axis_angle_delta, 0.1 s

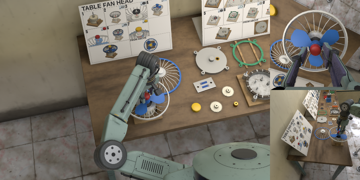R 649 114 162, 0 0 -100, -39 92 0, 42. Base. Camera -34 299 1488, 47 -9 -88, -22 -97 -2

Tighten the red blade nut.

rotation: 0.00 0.00 1.00 29.0
